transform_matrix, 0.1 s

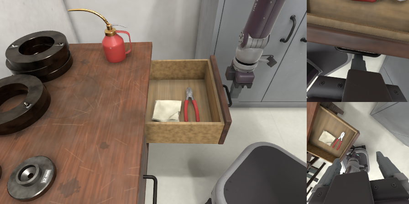R 471 -112 831, 0 0 -100, 0 -100 0, 94. L 339 -58 511, 0 2 -100, 70 -71 -2, 0. Camera 136 479 1046, 53 -42 -74, -67 -74 -6
right matrix: 1.000 0.001 -0.001 0.471 0.001 -1.000 0.000 -0.112 -0.001 0.000 -1.000 0.831; gripper: 0.094
left matrix: 0.713 0.701 -0.003 0.339 0.701 -0.713 0.020 -0.058 0.012 -0.016 -1.000 0.511; gripper: 0.000

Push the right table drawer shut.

right matrix: 1.000 0.001 -0.001 0.470 0.001 -1.000 -0.001 -0.113 -0.001 0.001 -1.000 0.831
left matrix: 0.713 0.701 0.031 0.358 0.699 -0.713 0.046 -0.039 0.055 -0.011 -0.998 0.511
